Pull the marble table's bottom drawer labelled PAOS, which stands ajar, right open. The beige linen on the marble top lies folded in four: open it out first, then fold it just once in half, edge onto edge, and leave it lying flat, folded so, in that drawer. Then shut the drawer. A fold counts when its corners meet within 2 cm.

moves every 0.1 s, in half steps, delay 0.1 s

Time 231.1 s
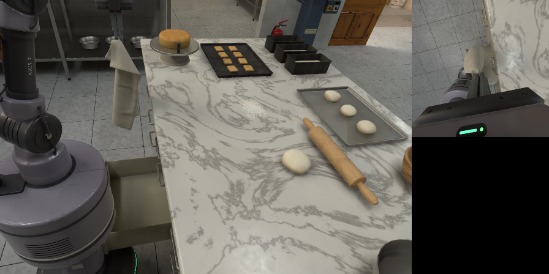C541 R430596482500600500597500526003e399540410

R482572526
R486552519
R492532512
R498514506
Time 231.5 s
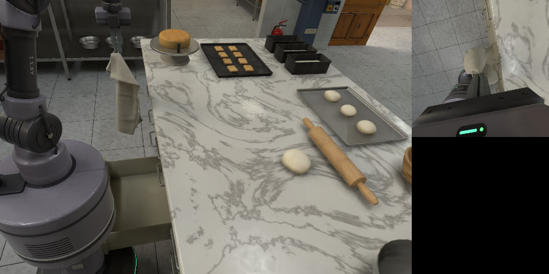C541 R427609487500600500597500525003e399540412

R499504504
hold
hold
hold
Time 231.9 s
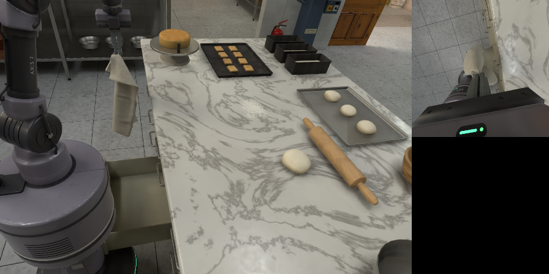C541 R426610488500600500597500525003e399540413

hold
hold
hold
hold
